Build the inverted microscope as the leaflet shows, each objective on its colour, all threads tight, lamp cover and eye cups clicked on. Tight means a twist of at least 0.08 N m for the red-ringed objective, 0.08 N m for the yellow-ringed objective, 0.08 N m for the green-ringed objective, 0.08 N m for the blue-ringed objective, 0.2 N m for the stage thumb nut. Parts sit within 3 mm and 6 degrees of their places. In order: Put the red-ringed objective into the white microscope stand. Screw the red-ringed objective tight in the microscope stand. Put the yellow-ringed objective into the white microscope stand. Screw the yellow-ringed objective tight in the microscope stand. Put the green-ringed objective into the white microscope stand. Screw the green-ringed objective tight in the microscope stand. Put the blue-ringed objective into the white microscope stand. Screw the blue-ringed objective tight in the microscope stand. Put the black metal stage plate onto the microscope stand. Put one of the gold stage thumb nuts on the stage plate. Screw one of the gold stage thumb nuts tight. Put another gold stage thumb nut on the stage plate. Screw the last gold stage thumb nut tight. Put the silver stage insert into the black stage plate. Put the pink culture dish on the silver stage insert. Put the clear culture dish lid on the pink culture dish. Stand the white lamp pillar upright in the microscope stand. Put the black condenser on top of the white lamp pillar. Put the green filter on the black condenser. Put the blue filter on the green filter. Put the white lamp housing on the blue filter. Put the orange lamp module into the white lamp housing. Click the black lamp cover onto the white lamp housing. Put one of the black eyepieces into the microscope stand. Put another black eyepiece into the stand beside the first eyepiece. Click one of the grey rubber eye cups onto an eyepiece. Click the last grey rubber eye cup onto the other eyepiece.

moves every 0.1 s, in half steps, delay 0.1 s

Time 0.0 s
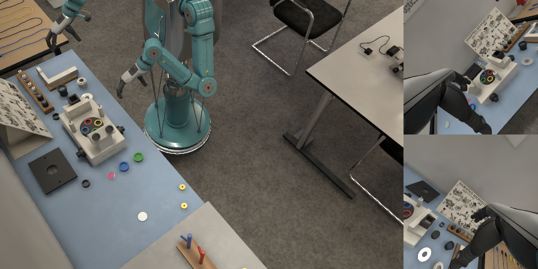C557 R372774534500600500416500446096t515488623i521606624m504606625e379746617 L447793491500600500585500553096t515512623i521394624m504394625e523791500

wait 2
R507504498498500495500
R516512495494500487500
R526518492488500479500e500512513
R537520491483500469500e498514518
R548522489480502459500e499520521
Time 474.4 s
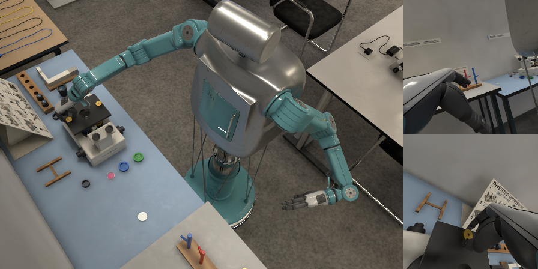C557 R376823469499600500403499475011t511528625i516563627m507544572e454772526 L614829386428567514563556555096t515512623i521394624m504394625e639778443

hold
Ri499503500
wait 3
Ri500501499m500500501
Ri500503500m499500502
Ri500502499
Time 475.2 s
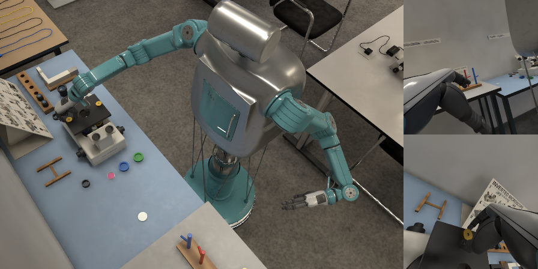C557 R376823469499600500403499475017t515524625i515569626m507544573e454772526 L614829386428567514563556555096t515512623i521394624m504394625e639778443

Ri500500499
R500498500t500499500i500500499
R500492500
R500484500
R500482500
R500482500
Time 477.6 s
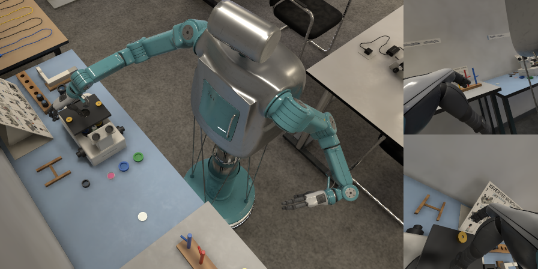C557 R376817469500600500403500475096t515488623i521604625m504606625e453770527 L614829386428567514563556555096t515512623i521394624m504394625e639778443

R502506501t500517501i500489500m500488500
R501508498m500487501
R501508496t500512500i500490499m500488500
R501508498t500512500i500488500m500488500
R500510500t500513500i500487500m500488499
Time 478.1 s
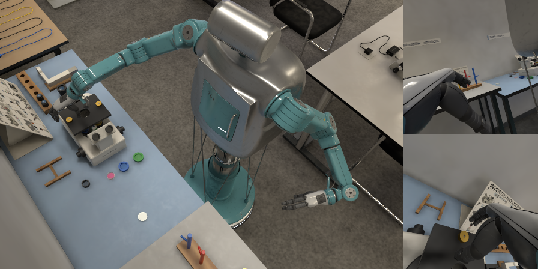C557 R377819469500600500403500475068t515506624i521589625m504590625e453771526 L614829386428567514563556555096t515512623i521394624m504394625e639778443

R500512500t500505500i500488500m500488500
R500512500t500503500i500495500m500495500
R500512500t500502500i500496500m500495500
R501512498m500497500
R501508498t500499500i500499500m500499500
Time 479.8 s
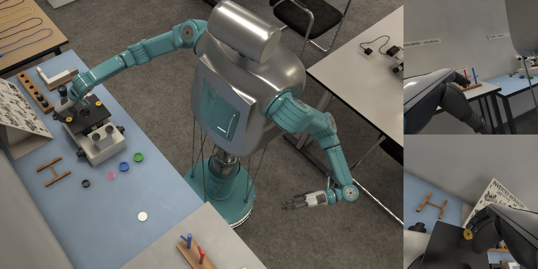C557 R377823469501600500403501475024t516526624i521566625m504566625e454772525 L614829386428567514563556555096t515512623i521394624m504394625e639778443

Rt499504500i500496500
Rt500505500i500501500m500501500
Rt500506499i500496499m500498499
R500500500t501515495i500490497m500495498
Rt502523491i499483494m501491496
Rt502524491i499483494m501491496
Rt501518494i499487496m500493497
Rm500493498
Rt501521493i500486495m500492497
Rt500517495i500488496m501493498
hold
R500500500500502500500t500520494i499487496
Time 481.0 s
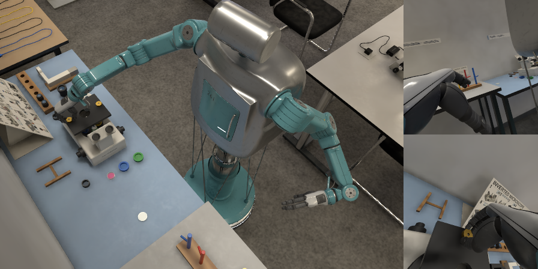C557 R377823469501600500403500475018t516530624i521563625m504563625e454772525 L614829386428567514563556555096t515512623i521394624m504394625e639778443

R500500500500512500500t501523492i499485495m500492497
R500500500500524500500t501525491i499484495m500491497
R499500502500530500500t501522492i499486495m500492497
R499500502500530500500t501517495i499490497m501493498
R499500502500530500500m501493497
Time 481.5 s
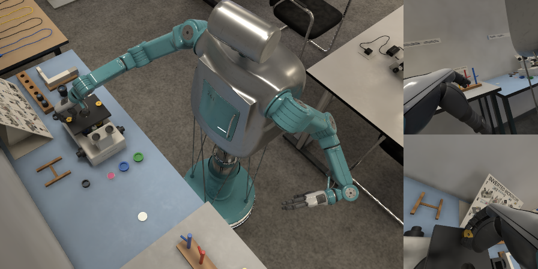C557 R377823469500600499400500492017t514530624i521562625m504563625e454774522 L614830386428567514563556555096t515512623i521394624m504394625e639778443

R499500502502530501500t503520493i499489496m500491496
R499500502502532501500t505522492i499487495m500490496
R499500504501532498500t506525491i499486495m500489496
R499500504501532498500t507525491
R499500504502530501500m500489495
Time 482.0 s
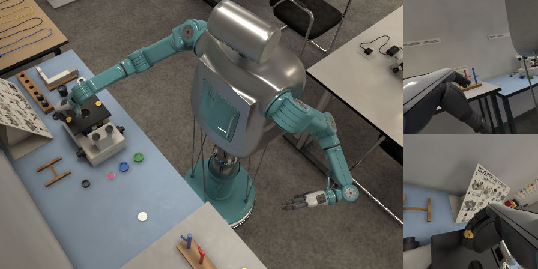C557 R376823469500600499401501517017t512530624i522561625m504564626e454775516 L614830386428567514563556555096t515512623i521394624m504394625e639778443

R501502504502518501500
hold
hold
R501500504500514500500t508525490
R501500504500528500500
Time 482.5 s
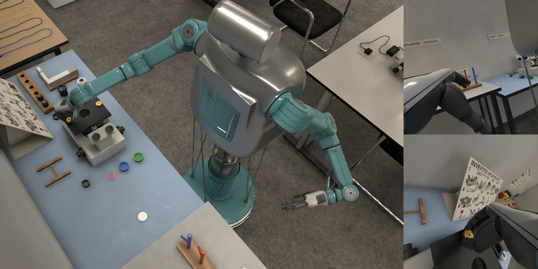C557 R376823469500600500405500531017t513530624i522560625m504564625e454775511 L614829386428567514563556555096t515512623i521394624m504394625e639778443

R499500504500534500500
R499500504501532498500
R501500504503520499500t509525491m501488495
R501500504502508501500
hold
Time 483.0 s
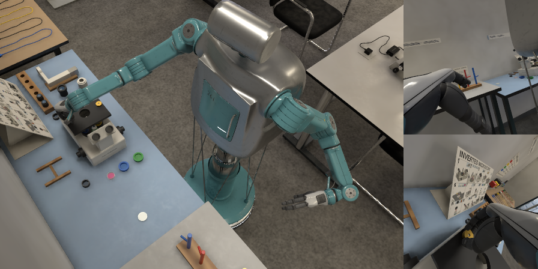C557 R376823469500600500414500551016t513530624i522560625m504564625e453775504 L614830386428567514563556555096t515512623i521394624m504394625e639778443

hold
R500500506501510498500
R500500506501520498500t510525491
R500500506500526500500
R500500506500524500500
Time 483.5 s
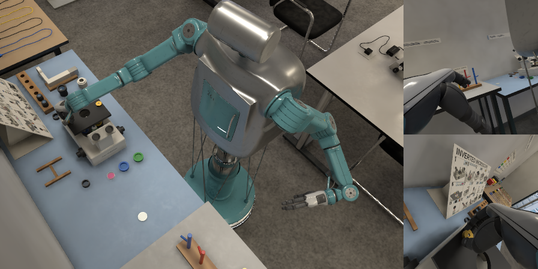C557 R376823469500600499419501559016t513530624i522560625m504564625e453774501 L614830386428567514563556555096t515512623i521394624m504394625e639778443

R500500506500516500500
Rt511525490
hold
hold
R500500500500500500500
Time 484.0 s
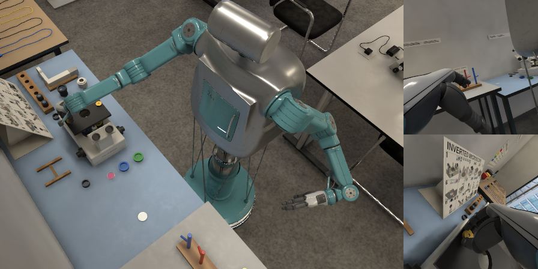C557 R376823469500600499424501565016t514530624i522560625m504564625e453773499 L614830386428567514563556555096t515512623i521394624m504394625e639778443

hold
hold
hold
R500500500500500500500t512525491
hold
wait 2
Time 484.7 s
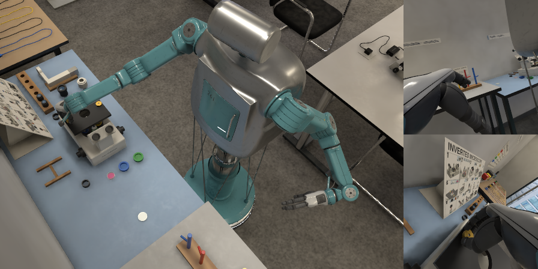C557 R376823469500600499423500564016t516530624i522560625m504564625e453773499 L614829386428567514563556555096t515512623i521394624m504394625e639778443

Rt501514495i499492497m501491497
Rt492492503i500501500m500499500
Rt491482506i501504501m500503501
Rt490482505i501504501m500504500
Rt490483504i501504501m500503500
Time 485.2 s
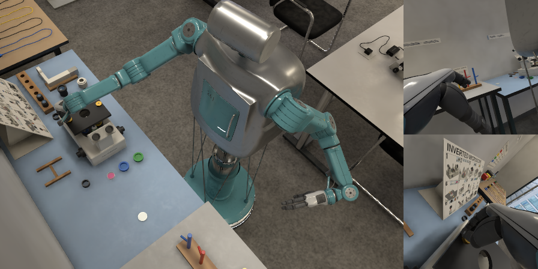C557 R375822469499600499424500565004t525542621i522559624m504564626e452772499 L614829386428567514563556555096t515512623i521394624m504394625e639778443

Rt491486503i500504501m500503500
Rt492486502i500508501m500506500
Rt495488500i499511500m500507499
Rt498493500i499510500m500504500
Rt500498500i499505500
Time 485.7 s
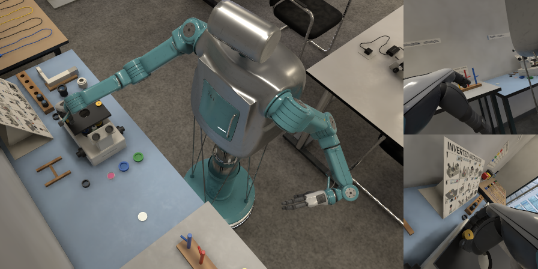C557 R376823469500600499424501565035t514521624i522569625m504572625e453773499 L614829386428567514563556555096t515512623i521394624m504394625e639778443

hold
Rt501502500
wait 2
R501488503500502500500
R501476504
R501468504503502499500
